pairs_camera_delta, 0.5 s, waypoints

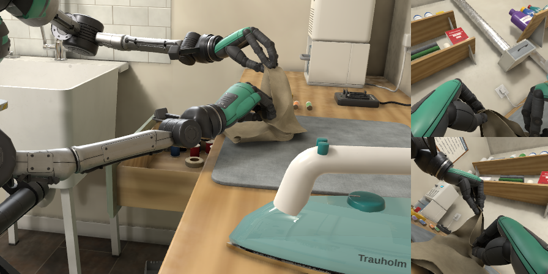R 112 -49 945, 65 30 70, 39 -92 3, 0, tips 16 41 125, 21 50 126, 4 48 126, -13 47 122, -28 49 109. L 134 -155 977, 68 67 -31, -45 71 55, 0, tips 14 -35 125, 17 -49 125, 4 -49 125, -13 -47 121, -28 -49 109. Camera 471, 3 -95 -31

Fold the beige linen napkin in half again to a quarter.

R: position x=-6 y=+11 z=-13 rotation rx=-1.5 ry=-0.6 rz=+1.7 grip=+1 thumb thumb_x=+2 thumb_y=+22 thumb_z=-9 index index_x=-1 index_y=-13 index_z=-5 middle middle_x=+1 middle_y=-7 middle_z=-4 ring ring_x=+0 ring_y=+0 ring_z=+0 little little_x=+0 little_y=+0 little_z=+0 | L: position x=-12 y=+12 z=+3 rotation rx=+0.0 ry=+0.4 rz=+0.2 thumb thumb_x=+3 thumb_y=-27 thumb_z=-11 index index_x=+3 index_y=+13 index_z=-5 middle middle_x=+0 middle_y=+6 middle_z=-3 ring ring_x=+0 ring_y=+0 ring_z=+0 little little_x=+0 little_y=-1 little_z=+0
